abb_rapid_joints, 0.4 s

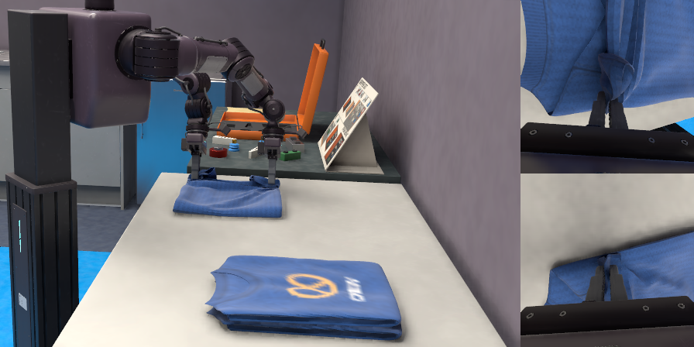R joints 89 -13 -144 34 -78 42 0, 561 -107 838, -22 -26 -94, -67 -66 34, 7. L joints 92 30 -117 102 -53 16 117, 393 48 839, -24 -29 -93, -66 -65 37, 5. Torso joints 730. Base. Camera -813 -1567 1387, 65 72 -26, 75 -66 4
T_ROB_R: MoveAbsJ [88.6,-13.4,-143.6,33.6,-78.4,42.0,-0.4], vmax, fine, tool0;
T_ROB_R: g_MoveTo 7.4;
T_ROB_L: MoveAbsJ [92.3,29.9,-117.0,101.6,-52.9,15.7,116.9], vmax, fine, tool0;
T_ROB_L: g_MoveTo 5.0;
Set_torso [730.4];
Set_base [0.0,0.0,0.0];

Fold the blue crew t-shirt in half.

T_ROB_R: MoveAbsJ [93.7,-2.8,-131.6,49.6,-75.5,29.9,5.6], vmax, fine, tool0;
T_ROB_R: g_MoveTo 45.9;
T_ROB_L: MoveAbsJ [95.4,27.5,-117.7,105.0,-54.5,11.4,121.9], vmax, fine, tool0;
T_ROB_L: g_MoveTo 43.5;
Set_torso [729.5];
Set_base [-0.1,-0.1,0.0];
